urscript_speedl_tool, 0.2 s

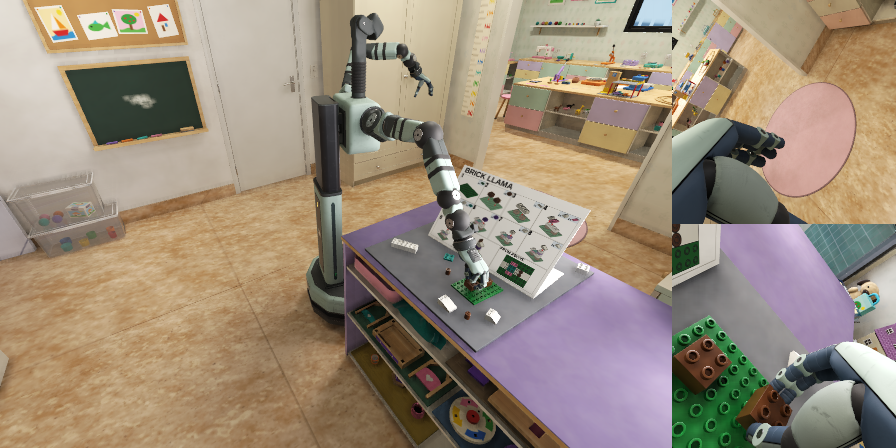R 405 699 720, 0 100 0, 45 0 -89, 26, tips 14 19 104, 20 57 105, 5 57 105, -9 36 47. L 475 373 1857, 0 100 0, -96 0 -28, 81, tips 13 10 103, 18 -89 104, 3 -89 105, -11 -90 102. Base. Camera 752, -2 55 84, 100 3 0

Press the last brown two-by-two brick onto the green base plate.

speedl(in_tool([-0.001, -0.001, 0.019, -0.04, 0.02, -0.09]), a=5) # right
rq_move(220) # right
set_thumb([0.000, 0.000, 0.000]) # right
set_index([0.000, 0.000, 0.000]) # right
set_middle([0.000, 0.000, 0.000]) # right
set_ring([0.000, 0.000, 0.000]) # right
speedl(in_tool([0.000, 0.000, 0.000, 0.00, 0.00, 0.00]), a=5) # left
rq_move(0) # left
set_thumb([0.000, 0.000, 0.000]) # left
set_index([0.000, 0.000, 0.000]) # left
set_middle([0.000, 0.000, 0.000]) # left
set_ring([0.000, 0.000, 0.000]) # left
set_base([0.000, 0.000, 0.00])
